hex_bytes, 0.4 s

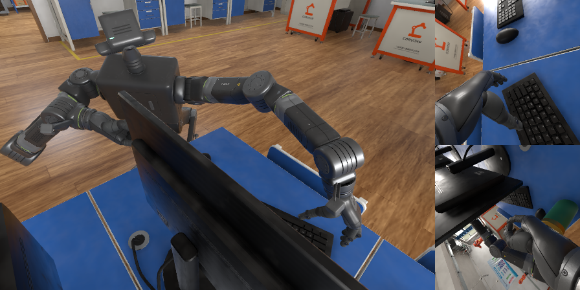R -187 343 499, 89 -45 9, 45 86 -24, 0, tips 33 78 94, 29 109 121, 5 40 64, -10 38 59, -22 37 54. L 290 524 305, -26 96 12, -87 -29 40, 96, tips 15 12 123, 21 -106 124, 4 -106 125, -13 -107 121, -28 -105 102. Camera 603, 2 64 77, 100 -4 0

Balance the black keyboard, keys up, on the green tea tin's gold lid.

7189E0AFC5059A9D64FFF8008008008008008008008008008008008008008008007FF800800800800800000800800800800800800800800800800800800800800800
